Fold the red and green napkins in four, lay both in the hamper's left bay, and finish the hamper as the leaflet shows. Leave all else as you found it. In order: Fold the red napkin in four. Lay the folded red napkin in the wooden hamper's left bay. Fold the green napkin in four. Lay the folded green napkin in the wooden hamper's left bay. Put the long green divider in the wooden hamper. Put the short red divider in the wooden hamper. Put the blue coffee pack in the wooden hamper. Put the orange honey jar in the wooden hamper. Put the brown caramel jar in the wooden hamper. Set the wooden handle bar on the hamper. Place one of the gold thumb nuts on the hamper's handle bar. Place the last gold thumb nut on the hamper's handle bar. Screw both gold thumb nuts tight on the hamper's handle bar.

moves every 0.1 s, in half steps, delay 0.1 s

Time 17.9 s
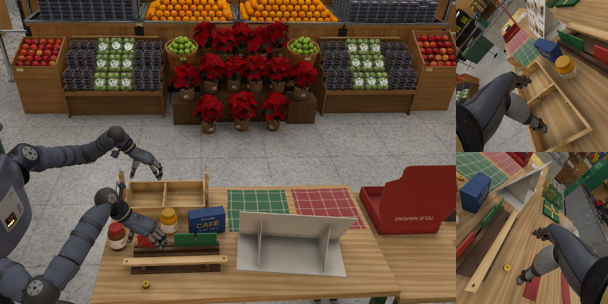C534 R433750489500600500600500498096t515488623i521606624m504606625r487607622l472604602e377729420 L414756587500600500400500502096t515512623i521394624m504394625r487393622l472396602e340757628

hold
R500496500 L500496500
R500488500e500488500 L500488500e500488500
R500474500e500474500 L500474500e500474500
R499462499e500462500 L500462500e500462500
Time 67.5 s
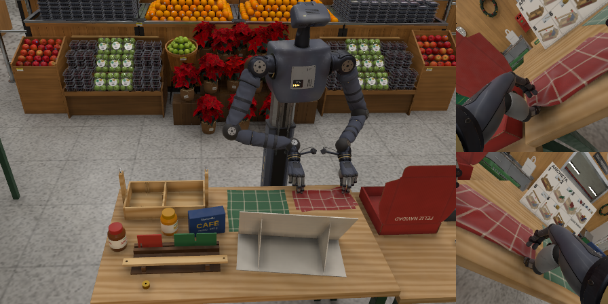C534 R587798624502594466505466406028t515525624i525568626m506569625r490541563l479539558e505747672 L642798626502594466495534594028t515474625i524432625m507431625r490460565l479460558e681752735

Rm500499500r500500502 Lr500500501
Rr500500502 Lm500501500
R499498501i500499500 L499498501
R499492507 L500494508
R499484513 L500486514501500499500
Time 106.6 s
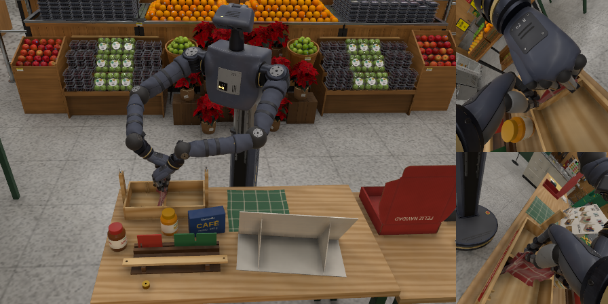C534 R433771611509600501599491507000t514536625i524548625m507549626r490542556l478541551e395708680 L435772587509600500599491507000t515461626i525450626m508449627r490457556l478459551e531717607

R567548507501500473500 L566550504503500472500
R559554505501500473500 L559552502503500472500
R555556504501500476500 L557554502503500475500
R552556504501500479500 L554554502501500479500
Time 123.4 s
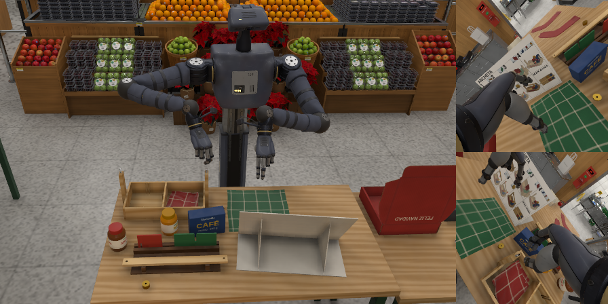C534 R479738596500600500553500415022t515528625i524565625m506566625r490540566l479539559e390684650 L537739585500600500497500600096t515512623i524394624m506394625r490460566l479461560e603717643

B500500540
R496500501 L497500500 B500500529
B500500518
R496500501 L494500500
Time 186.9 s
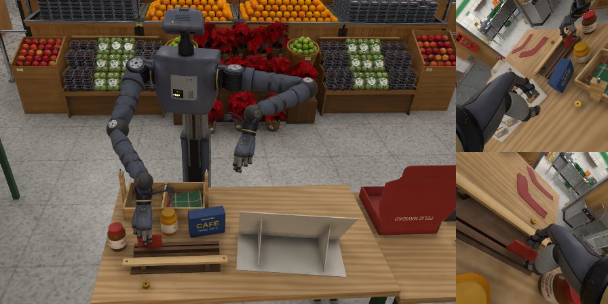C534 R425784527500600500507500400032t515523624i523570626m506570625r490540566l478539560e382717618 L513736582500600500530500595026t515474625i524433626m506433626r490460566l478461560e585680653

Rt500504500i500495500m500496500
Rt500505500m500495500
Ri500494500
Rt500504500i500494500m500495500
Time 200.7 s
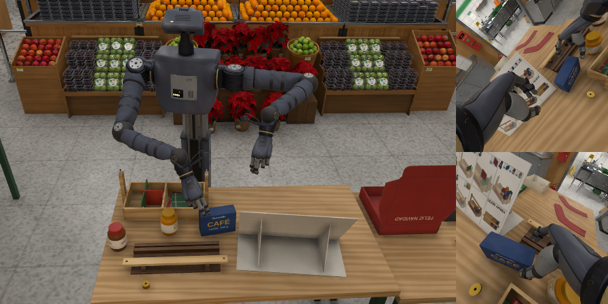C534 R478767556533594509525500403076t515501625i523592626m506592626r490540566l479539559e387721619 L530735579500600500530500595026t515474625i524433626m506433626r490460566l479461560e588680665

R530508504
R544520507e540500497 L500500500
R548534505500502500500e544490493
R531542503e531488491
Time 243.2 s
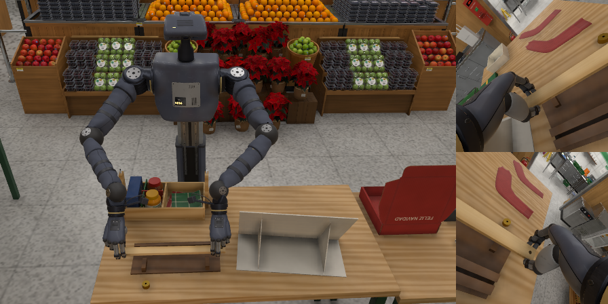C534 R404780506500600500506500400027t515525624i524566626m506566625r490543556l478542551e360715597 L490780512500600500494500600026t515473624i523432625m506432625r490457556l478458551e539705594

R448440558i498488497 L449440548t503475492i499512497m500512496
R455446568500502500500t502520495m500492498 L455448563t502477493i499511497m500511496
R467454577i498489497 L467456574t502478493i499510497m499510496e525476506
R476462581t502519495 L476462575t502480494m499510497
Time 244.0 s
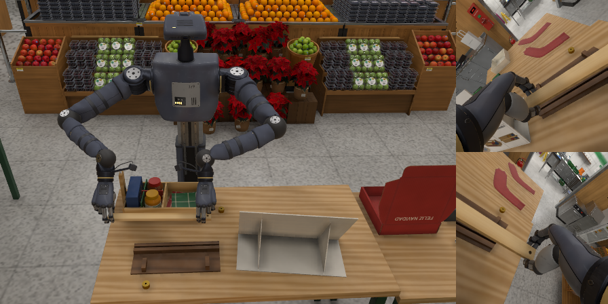C534 R390761532500600499504499400027t515524624i524566626m506566625r490543556l478542551e334706615 L476762537500600499495501600027t515473624i524432625m506431625r490457556l478458551e547697596

Rt502516496
L500500500t502477493m499511496
R501500501
Rt502517496i498490498
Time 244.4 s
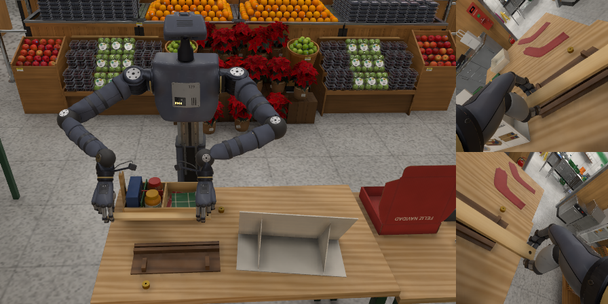C534 R390762532500600500504500400027t515524624i524566626m506566625r490543556l478542551e333705615 L476762537500600500495500600026t515473624i523432625m506432625r490457556l478458551e547697596

hold
R500496500t502518495m500493497 L500496500
R500484500t502517496m500493498e499480499 L500484500e500480500
R500466500t501515496m500494498e499462499 L500468500e500464500
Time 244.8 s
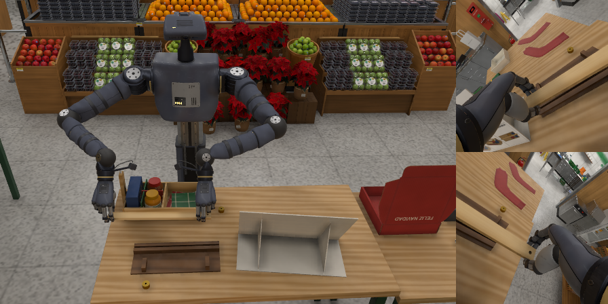C534 R390761532500600500504500400027t515524624i523566626m506567625r490543556l478542551e333705615 L476761537500600500495500600026t514473624i523432625m506432625r490457556l478458551e547697596

R500452500i499491497e500454500 L500452500e500454500
R500446503t501514497m500495498e500454500 L500446503e500452500
R501446501e500452500 L501446501e501450499
R500454500i499491498e500454500 L500454500e500454500
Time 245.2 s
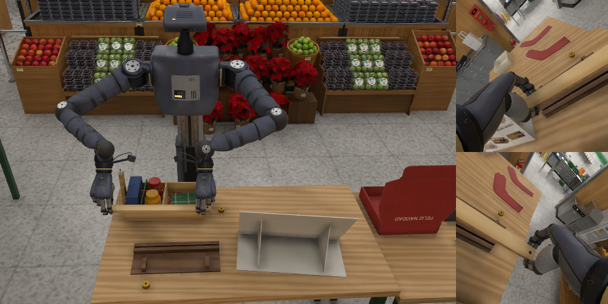C534 R390751533500600500504500400027t515524624i524566626m506567625r490543556l478542551e333696615 L476751537500600500495500600026t514473624i523432625m506432625r490457556l478458551e547688596

R500458500t502518496i499490498m500494498e500456500 L500458500e500456500
R500460500t502519495i499490497e500458500 L500460500e500458500
R500468500t502518496m500493498e500462500 L500468500e499464501
R500482500t501515496i499490497m500494498e501476501 L499484501e497478500
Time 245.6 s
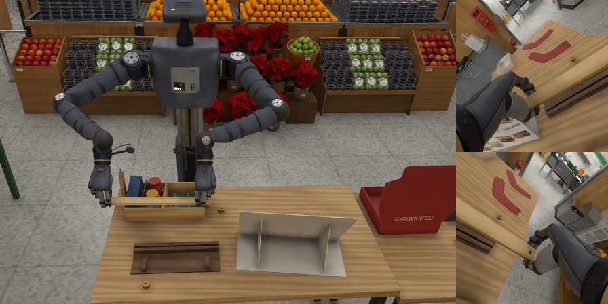C534 R390742532500600500504500400027t515524624i524566626m507567625r490543556l478542551e333687615 L476742536500600500495500600026t514473624i523432625m506432625r490457556l478458551e547678596

hold
Ri499491498 L500500500
hold
Rt502517496i498490498
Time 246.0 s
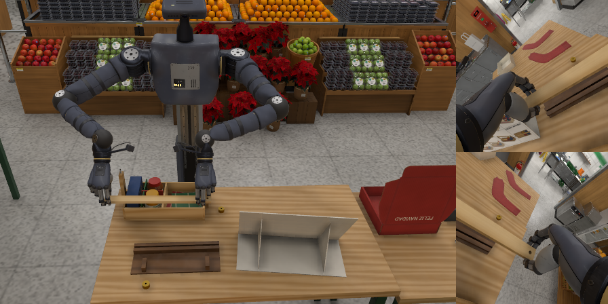C534 R390741532500600500504500400027t515524624i524566626m507567625r490543556l478542551e333684615 L476741537500600500495500600026t514473624i523432625m506432625r490457556l478458551e547675596

hold
B493500500
Rt501515496i499491497 B479500500
B463500497
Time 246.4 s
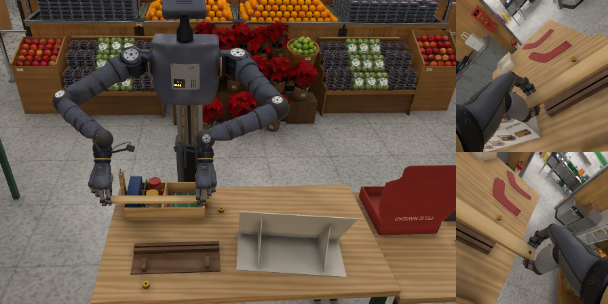C534 R391741533500600500505500400027t515524624i523566626m507567625r490543556l478542551e333684615 L477741538500600501495499600026t514473624i523432625m506432625r490457556l478458551e547675597

Rt501513497m499495498 B453501493
Rt502515496m499494498 B451501493
Rt502518495i499490497 B458501495
Rt502520495i499489497m500493497 B471501497
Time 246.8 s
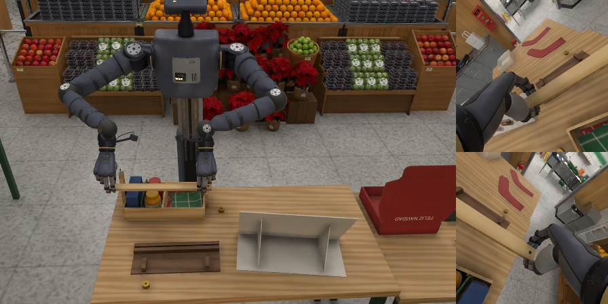C534 R390740554500600500504500400027t515524624i524566626m506566625r490543556l478542551e332684634 L476740559500600500495500600026t514473624i523432625m506432625r490457556l478458551e547675615

Rm500492497 B487501498
Rt502520495
R503512480
hold
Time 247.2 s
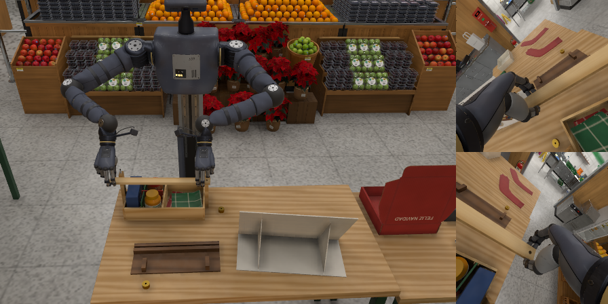C534 R388741558500600500503500400027t515524624i524566626m506566625r490543556l478542551e331684642 L474741562500600500496500600026t514473624i523432625m506432625r490457556l478458551e545675622

Rt502519495
hold
hold
hold
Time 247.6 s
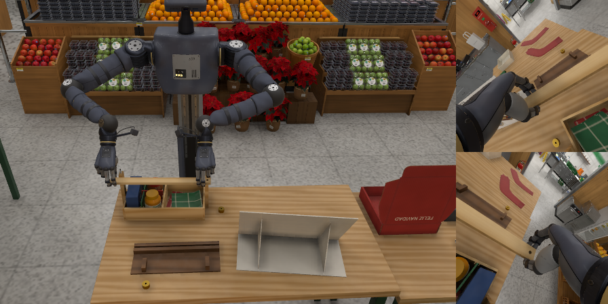C534 R389740560500600500504500400027t515524624i524566626m506566625r490543556l478542551e332684641 L475740564500600500495500600026t514473624i523432625m506432625r490457556l478458551e546675622

hold
hold
R497498525 L497498525 B500500500
R495496554 L495498554
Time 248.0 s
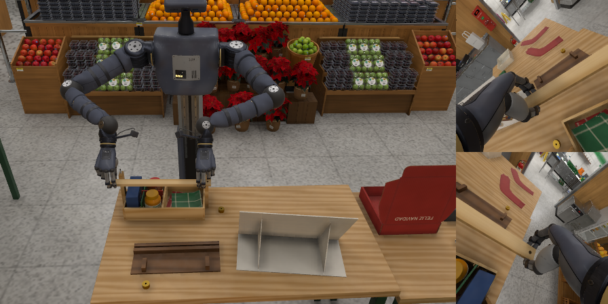C534 R389741560500600500504500400027t515524624i524566626m506566625r490543556l478542551e331684642 L475741564500600500495500600026t514473624i523432625m506432625r490457556l478458551e546675622

R492498579 L492498579
R491504592 L493500592e518506513
R493508586t502518495m500493498 L493506586e514508511
R495510574 L493510572e509512508
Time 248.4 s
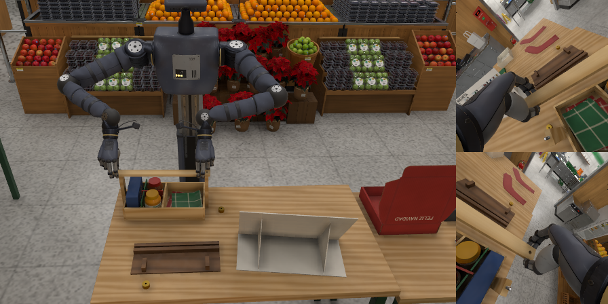C534 R387741576500600499504499400027t515524624i524566626m506566625r490543556l478542551e325682650 L473741580500600499496501600026t514473624i523432625m506432625r490457556l478458551e549677625

R499512561 L496512561e504514507
R499514552 L496514552e503514506
R499512541 L496512541e499512504
R499508530 L496508530
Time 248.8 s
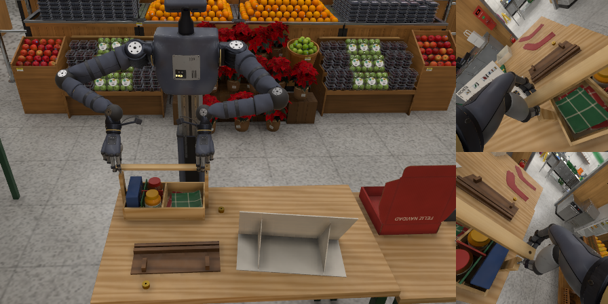C534 R386744589500600499504500400027t515524624i524566626m507566625r490543556l478542551e320679660 L473744593500600500495500600026t514473624i523432625m506432625r490457556l478458551e551680627

R500504517 L497504517
hold
hold
hold
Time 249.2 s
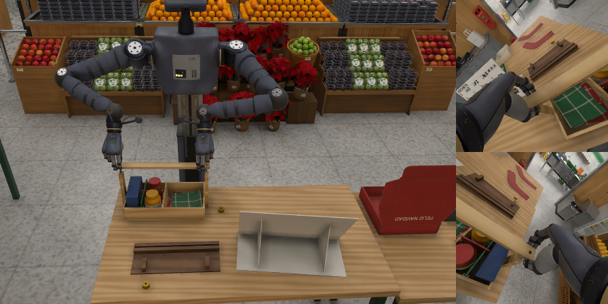C534 R386744591500600500504500400027t515524624i524566626m507566625r490543556l478542551e320679661 L472745595500600500495500600026t514473624i523432625m506432625r490457556l478458551e551681627

R501506504t502517496i498490497 L500510506
R501512510 L500520511
R501510510 L500516508
L500506503
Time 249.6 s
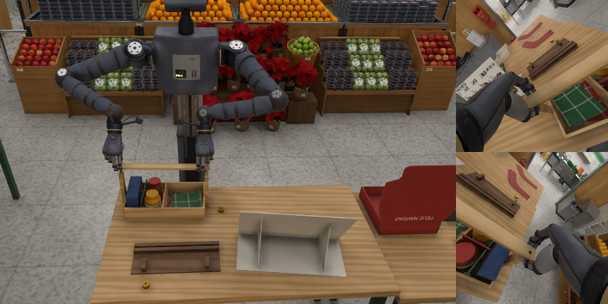C534 R386746592500600500504500400027t515524624i524566626m507566625r490543556l478542551e320679661 L472747596500600500495500600026t514473624i523432625m506432625r490457556l478458551e551682627

hold
hold
hold
R499504499 L497500500
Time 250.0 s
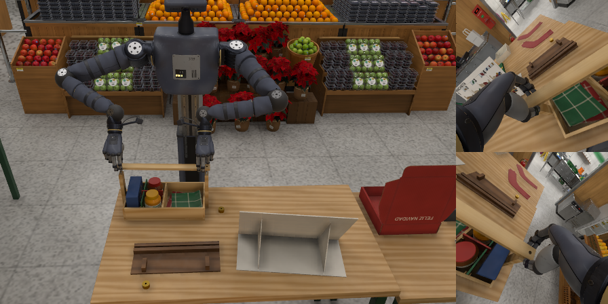C534 R386746592500600500504500400027t515524624i524566626m507566625r490543556l478542551e320679661 L472748596500600500495500600026t514473624i523432625m506432625r490457556l478458551e551683628

R497508497 L494500500
R497510497 L496504499
R499508499 L499508499
R500508500
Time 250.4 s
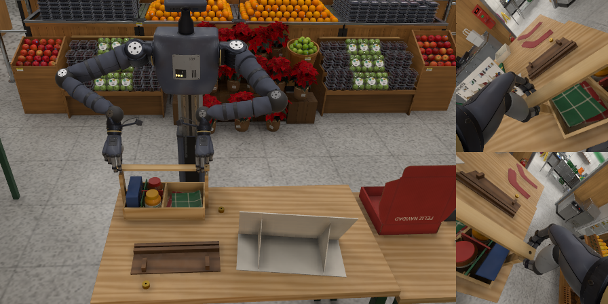C534 R386748592500600500504500400027t515524624i524566626m507566625r490543556l478542551e320680661 L472748596500600500495500600026t514473624i523432625m506432625r490457556l478458551e550683627

R501504499 L500504500
R501502499t502518495 L501504501
R501500501 L501504501
R500502503 L500504503
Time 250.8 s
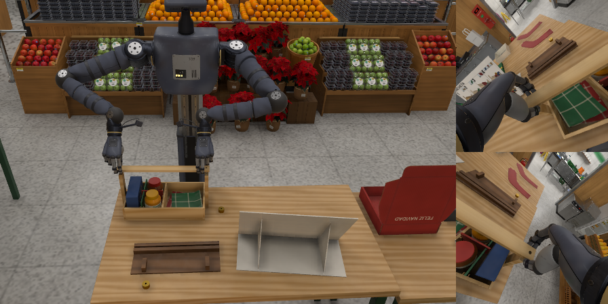C534 R386749592500600500504500400027t515524624i524566626m507566625r490543556l478542551e320680661 L472749596500600500495500600026t514473624i523432625m506432625r490457556l478458551e550684628

R499504501 L499504501
R499506501 L500504500
R500508500 L500506500
hold
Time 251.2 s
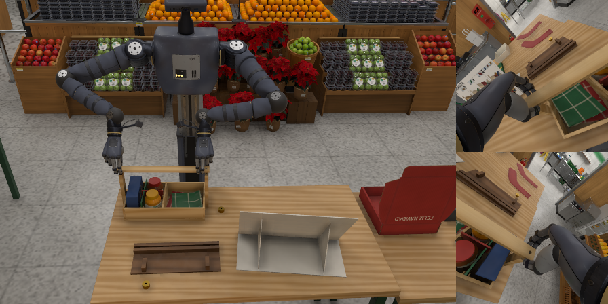C534 R386750592500600500504500400027t515524624i524566626m507566625r490543556l478542551e320681661 L472751596500600500495500600026t514473624i523432625m506432625r490457556l478458551e550685628

hold
hold
R500504500 L501504501
R500508500 L501510501
R500514500 L500516500
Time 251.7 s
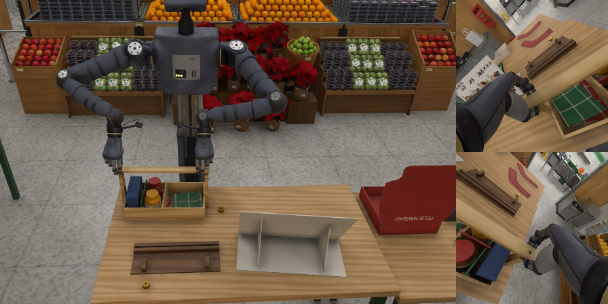C534 R386751592500600500504500400027t515524624i524566626m507566625r490543556l478542551e320681661 L472751596500600500495500600026t514473624i523432625m506432625r490457556l478458551e550685628

R500516500 L499518499
R500516500 L500516500e496502499
R500510500 L500512500
R501508501 L500512500t503476492i500512497m500512496
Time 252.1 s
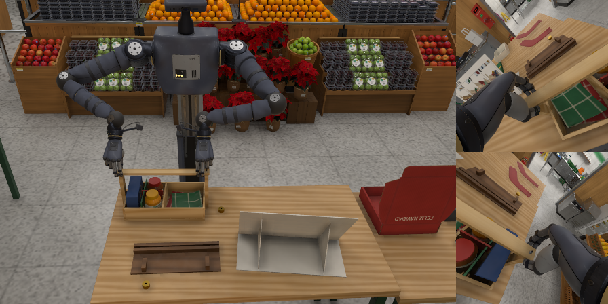C534 R386753592500600500504500400027t515524624i524566626m507566625r490543556l478542551e321682661 L472754596500600500495500600026t514473624i523432625m506432625r490457556l478458551e549686628

R500508500t502521494i499489497m499492497 Lt503475492
R500508500i499488497m499491497 Lt504474491i499513496
Rt503522494
Rt502516496i499491498m500493498 Lt502480494i499509497m499509497
Rt501505499i499497499m500498499 Lt501493498i500503499m500503499
Rt500499500i500501500m500501500 Lt500501500i500499500m500499500
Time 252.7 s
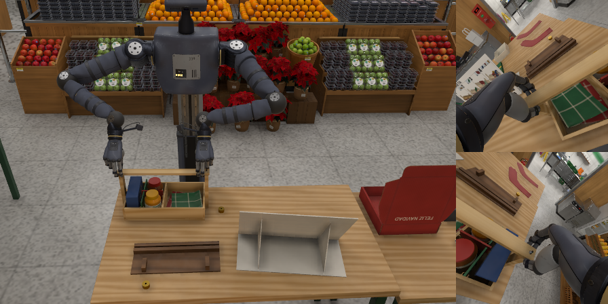C534 R386754592500600499504499400027t515524624i524566626m506566625r490543556l478542551e321682661 L472754596500600499495501600026t515473624i524432625m506432625r490457556l478458551e549686628

Rt500498500i500502500m500502500 Lt500502500i500498500m500498500
Rt500497500i500503500m500503500 Lt500503500i500497500m500497500
Rt500496500i500504500m500504500 Lt500504500i500496500m500496500
Rt500491500i500511500m500510500r500498504l501498502 Lt500509500i500492500m500492500r500502504l500501504
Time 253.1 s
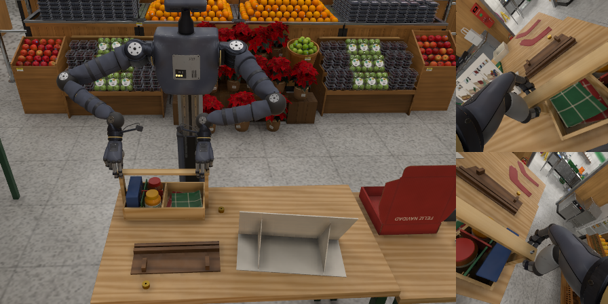C534 R386755592500600500504500400033t515521624i524569626m506569625r490543556l478542551e321683661 L472755596500600500495500600032t514476624i524429625m506429625r490457556l478458551e549687628

Rt500493500i500509500r500499504l501497503 Lr500501504l500501503
Rt500497500r500498507l500498505 Lr500502507l501502506
Lt501502500l500501503
Rr499500504l500500502 Lr500500504
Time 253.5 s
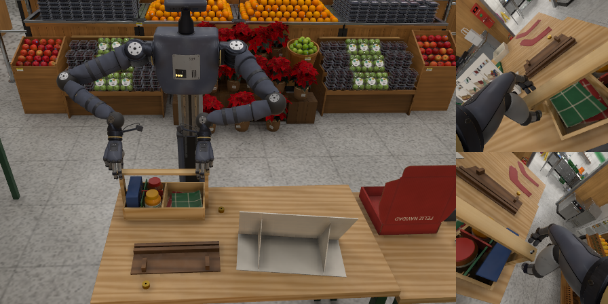C534 R386755592500600500504500400049t515514624i524578626m507578625r490541561l478539555e321683661 L472755596500600500495500600047t514484624i524422625m506422625r490459561l478460555e549687628

R500494500r500500502l501500502 L501494501r500500502l500500502
R501486501r500500502 L501486501r500500502
R501472501 L500472500
R500460500r500500502l500500502 L500458500r500500502l501500502
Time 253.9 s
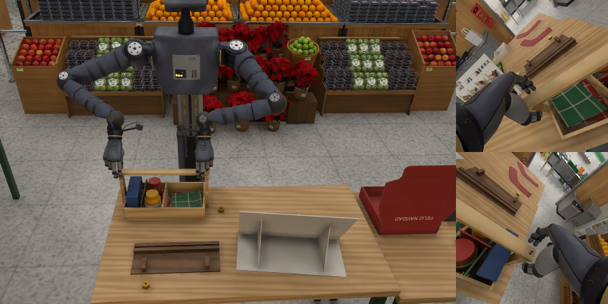C534 R386753592500600500504500400048t515515624i524578626m507578625r490541565l479539557e321682661 L472753596500600500495500600048t515485624i524422625m506422625r490460565l478460558e549686628

R497456500 L500454500
R499460501 L499458501
R501476501 L499474499
hold
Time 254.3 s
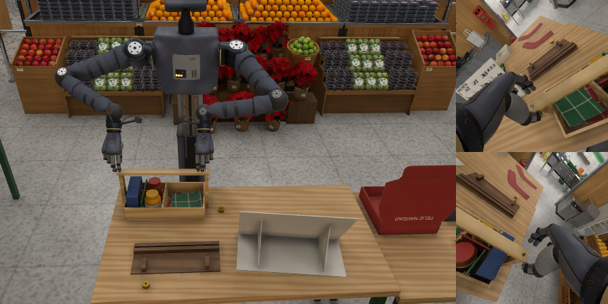C534 R386744592500600500504500400048t515515624i524578626m507578625r490541566l479539559e319679662 L472744596500600500495500600048t515485624i524422625m506422625r490459566l479461559e551682627

hold
R500500500 L500500500
hold
L500494503e499490496
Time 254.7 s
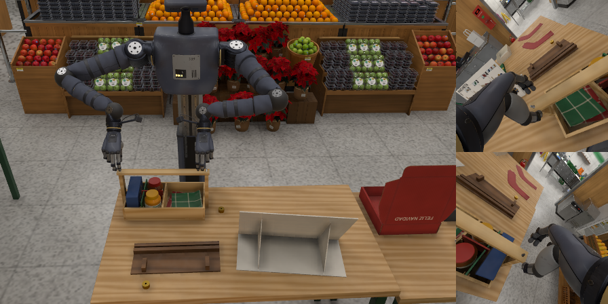C534 R386744592500600500504500400048t515515624i524578626m507578625r490541566l479539559e319678662 L472744596500600500495500600048t515485624i524422625m506422625r490459566l479461559e551682627

L500488503
L500490500
L500496500
hold
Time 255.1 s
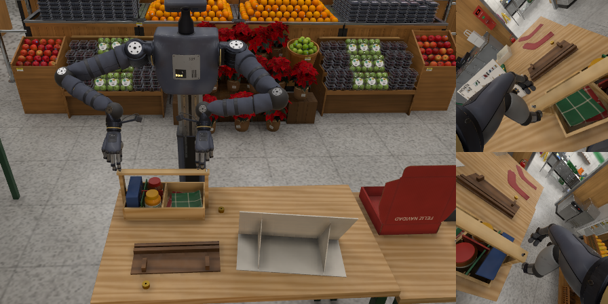C534 R386744592500600500504500400048t515515624i524578626m507578625r490541566l479539559e319678662 L472742596500600500495500600048t515485624i524422625m506422625r490459566l479461559e551680627

hold
B501500503
B506500513
B513500528
L504502496 B520501543
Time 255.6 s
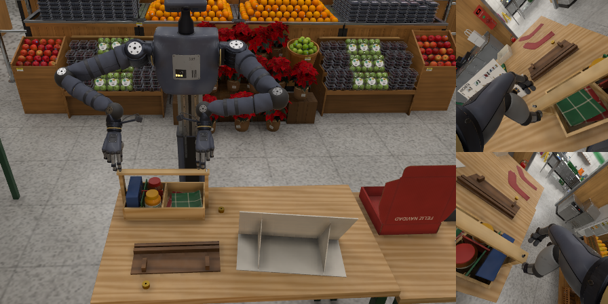C534 R387743591500600500505500400048t515515624i524578626m507578625r490541566l479539559e320678659 L473742596500600500494500600048t515485624i524422625m506422625r490459566l479461559e552680627

R507502490 L507504493 B526501555
R508502491 B530502564
B533502570
L503500503 B535502573
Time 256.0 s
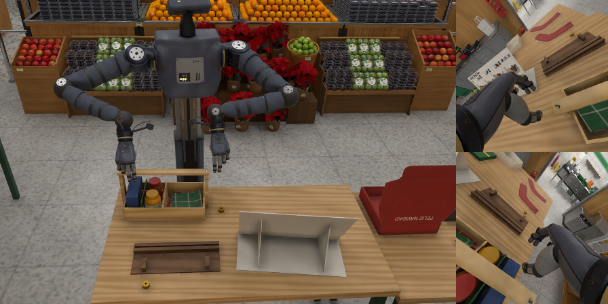C534 R408744571500600500521500402048t515515624i524578626m507578625r490541566l479539559e330678629 L492742590500600500479500598048t515485624i524422625m506422625r490459566l479461559e565680633

B535502573
B533502572
B530502566
B527502556
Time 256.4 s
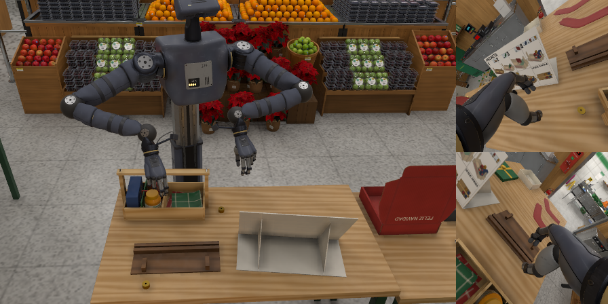C534 R440744551500600500541500409048t515515624i524578626m507578625r490541566l479539559e353679590 L518742588500600500458500591048t515485624i524422625m506422625r490459566l479461559e580680646

B521501544
L497498503 B515501529
R493498504 L494498503 B507500515
R490498504 L490498501
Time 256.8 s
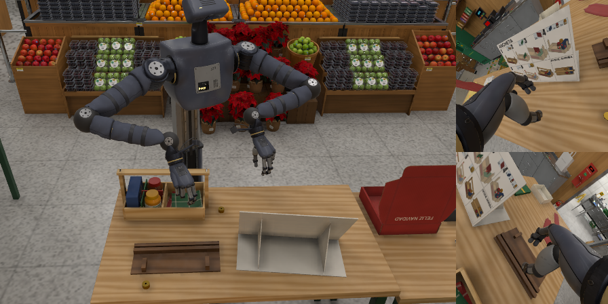C534 R464744542499600500553500416048t515515624i524578626m507578625r490541566l479539559e371679569 L536743589500600500446500584048t515485624i524422625m506422625r490459566l479461559e589680655

hold
hold
L503500500
hold
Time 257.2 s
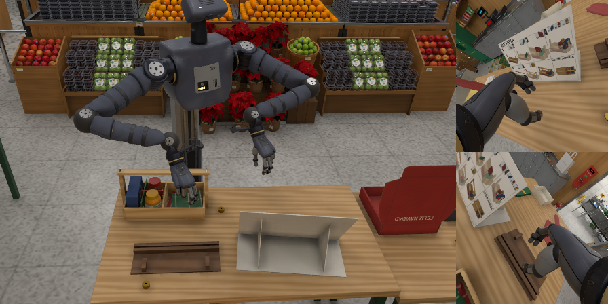C534 R463744542500600500554500416048t515515624i524578626m507578625r490541566l479539559e371678568 L535742589500600500445500584048t515485624i524422625m506422625r490459566l479461559e589680655

hold
hold
hold
R489512486500502500500
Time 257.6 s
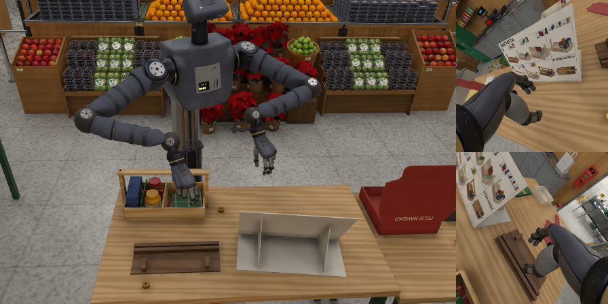C534 R464744542500600500554500416048t515515624i524578626m507578625r490541566l479539559e371678568 L536743589500600500445500584048t515485624i524422625m506422625r490459566l479461559e589680655

R479528468500504500500
R464544448500508500500
R456556434500510500500
R453560425500512500500
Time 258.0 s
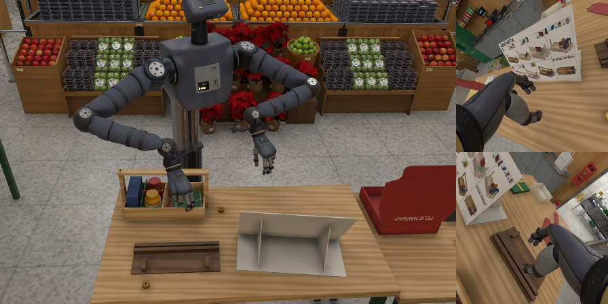C534 R460749535500600500551500414048t515515624i524578626m507578625r490541566l479539559e370678569 L536742589500600500445500584048t515485624i524422625m506422625r490459566l479461559e589680655

R453558425500512500500
R453556428499512499500
R453556428499510499500
R451560427500510500500
